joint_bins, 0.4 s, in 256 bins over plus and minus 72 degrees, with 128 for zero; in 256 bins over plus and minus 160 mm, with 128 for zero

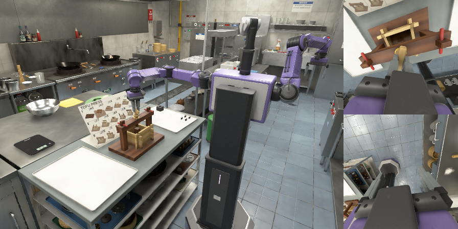R joints 153 -7 -29 77 50 -100 4, 529 -363 458, 0 0 -100, 0 -100 0, 94. L joints 112 84 -116 95 126 -116 -80, -266 567 263, 0 0 -100, 88 -48 0, 17. Torso joints 837. Base. Camera -1225 -269 805, 78 46 -42, 52 -85 2

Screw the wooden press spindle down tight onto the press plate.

128 128 128 128 128 128 128 255 123 128 133 128 128 128 46 40 128 128 128 128
